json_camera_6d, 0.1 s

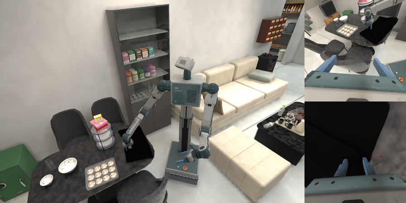R -263 528 1731, 1 76 65, -88 32 -36, 44. L 221 449 1224, -75 39 54, 47 -25 84, 110. Camera 2162, -8 -83 -55
{"right": {"position": [-0.263, 0.528, 1.731], "rotation": [0.481, 0.567, -0.669, -0.877, 0.319, -0.359], "gripper": 0.044}, "left": {"position": [0.221, 0.449, 1.224], "rotation": [-0.468, -0.884, -0.005, 0.471, -0.255, 0.844], "gripper": 0.110}}

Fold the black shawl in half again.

{"right": {"position": [-0.260, 0.527, 1.733], "rotation": [0.481, 0.567, -0.669, -0.877, 0.320, -0.359], "gripper": 0.038}, "left": {"position": [0.221, 0.449, 1.224], "rotation": [-0.467, -0.884, -0.005, 0.471, -0.254, 0.845], "gripper": 0.110}}
